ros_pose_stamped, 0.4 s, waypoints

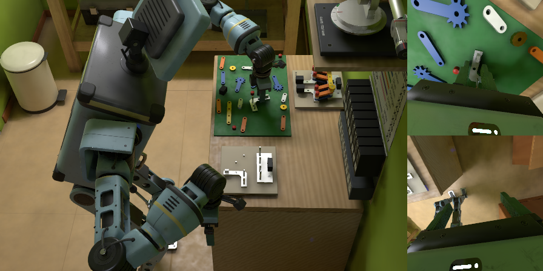R 329 -383 222, 0 0 -100, 0 -100 0, 110. L 485 308 33, 0 0 -100, 23 -97 0, 27. Base. Camera 417 -1182 1563, -7 64 -76, 100 5 -5
right_pose: {position: {x: 0.3288, y: -0.3830, z: 0.2215}, orientation: {x: 1.000, y: 0.000, z: 0.000, w: 0.000}}
right_gripper: {position: 0.1100}
left_pose: {position: {x: 0.4852, y: 0.3077, z: 0.0326}, orientation: {x: 0.993, y: 0.118, z: 0.001, w: 0.002}}
left_gripper: {position: 0.0270}
base: {forward: 0.0000, left: 0.0000, turn_left: 0.000}

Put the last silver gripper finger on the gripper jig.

right_pose: {position: {x: 0.3289, y: -0.3832, z: 0.2215}, orientation: {x: 1.000, y: 0.000, z: 0.000, w: 0.000}}
left_pose: {position: {x: 0.4852, y: 0.3074, z: 0.0224}, orientation: {x: 0.993, y: 0.117, z: 0.001, w: 0.002}}
base: {forward: -0.0001, left: 0.0001, turn_left: 0.000}
